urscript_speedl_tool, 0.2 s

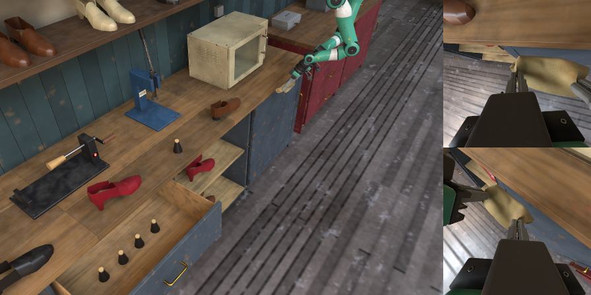R 468 1179 2038, -61 79 -11, -3 12 99, 3. L 399 1180 1943, -51 86 -2, 37 24 90, 4. Base. Camera 2139, 0 65 76, 100 0 0

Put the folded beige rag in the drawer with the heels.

speedl(in_tool([0.000, 0.000, 0.000, 0.00, 0.00, 0.00]), a=5) # right
rq_move(255) # right
speedl(in_tool([0.000, 0.000, 0.000, 0.00, 0.00, 0.00]), a=5) # left
rq_move(239) # left
set_base([0.000, 0.006, 0.00])
